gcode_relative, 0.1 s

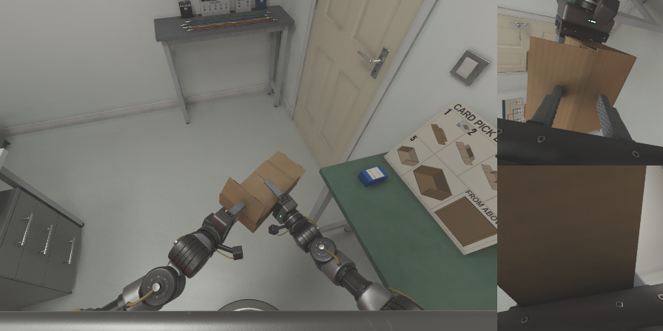R 540 -64 921, 81 59 8, -3 -9 100, 73. L 424 32 976, 73 -49 -47, -32 37 -87, 51. Base. Head 0 53. Camera 124 0 1619, 60 0 -80, 0 -100 0

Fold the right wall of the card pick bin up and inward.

T1 G91 G1 X-0.5 Y0.4 Z0.6 A-0.2 B-0.7 C0.1 S60.0
T2 G91 G1 X1.8 Y-0.8 Z-2.1 A2.0 B2.2 C0.0 S51.2
